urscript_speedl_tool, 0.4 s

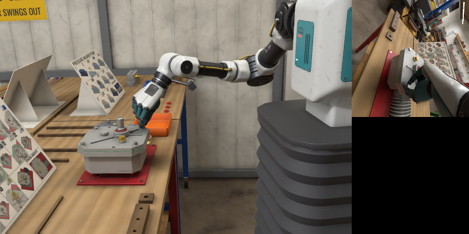R -129 423 1180, -33 92 20, -50 1 -86, 0, tips 15 37 124, 16 59 125, 7 44 64, -10 41 57, -21 40 52. Base. Camera 1442, -1 32 95, 100 4 0

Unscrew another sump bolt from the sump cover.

speedl(in_tool([-0.002, -0.001, 0.000, -0.45, 0.03, -1.10]), a=5)
rq_move(255)
set_thumb([0.000, 0.000, 0.000])
set_index([0.000, 0.000, 0.000])
set_middle([0.000, 0.003, -0.001])
set_ring([0.001, 0.005, -0.001])
set_little([-0.001, 0.003, -0.003])
set_base([0.000, 0.000, 0.000])
